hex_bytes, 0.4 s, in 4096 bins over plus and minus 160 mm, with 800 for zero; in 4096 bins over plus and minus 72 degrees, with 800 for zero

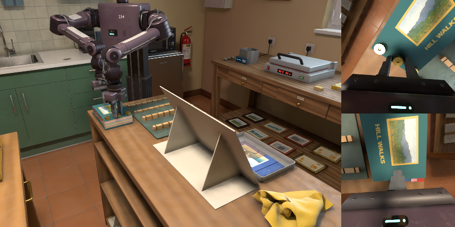R -351 539 1271, 9 98 -15, -85 0 -52, 0. L -259 536 1119, 0 100 0, 44 0 90, 33. Base. Camera 603, 0 43 90, 100 0 0

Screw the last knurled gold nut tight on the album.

800800800800800800FFD7FA7FA7FF80080231AD8C800800800
